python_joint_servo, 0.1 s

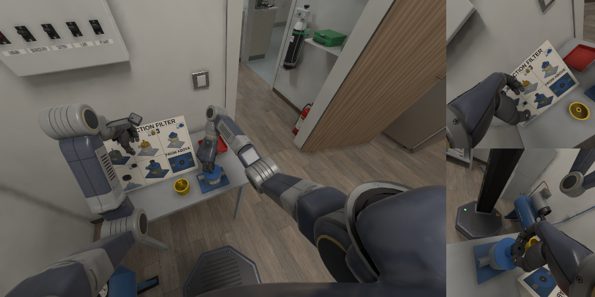R joints -4 53 -18 42 45 -115 -122, 495 -61 145, 0 1 -100, -82 58 1, 28, tips 15 25 124, 24 68 125, 6 67 125, -10 42 56, -22 42 51. L joints 2 42 -1 106 1 -111 0, 523 199 335, 0 0 -100, -100 0 0, 44, tips 15 -17 124, 24 -76 125, 7 -76 125, -10 -40 66, -21 -39 60. Torso joints 694. Base. Camera 108 -18 749, 61 -16 -78, -25 -97 0
right.servo_j([-0.064, 0.917, -0.306, 0.734, 0.793, -2.005, -2.121])
right.gripper.move(0.028)
right.move_thumb(0.015, 0.025, 0.124)
right.move_index(0.024, 0.068, 0.125)
right.move_middle(0.006, 0.067, 0.125)
right.move_ring(-0.010, 0.042, 0.056)
right.move_little(-0.022, 0.042, 0.051)
left.servo_j([0.028, 0.731, -0.022, 1.856, 0.020, -1.941, 0.006])
left.gripper.move(0.044)
left.move_thumb(0.015, -0.017, 0.124)
left.move_index(0.024, -0.076, 0.125)
left.move_middle(0.007, -0.076, 0.125)
left.move_ring(-0.010, -0.040, 0.066)
left.move_little(-0.021, -0.039, 0.060)
torso.move(0.694)
base.move(0.000, 0.000, 0.000)

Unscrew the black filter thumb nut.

right.servo_j([-0.065, 0.921, -0.309, 0.727, 0.788, -2.008, -2.123])
right.gripper.move(0.013)
right.move_thumb(0.015, 0.032, 0.122)
right.move_index(0.023, 0.064, 0.124)
right.move_middle(0.006, 0.064, 0.124)
right.move_ring(-0.011, 0.042, 0.057)
left.servo_j([0.028, 0.732, -0.022, 1.855, 0.019, -1.941, 0.007])
left.move_index(0.024, -0.077, 0.125)
left.move_ring(-0.010, -0.040, 0.067)
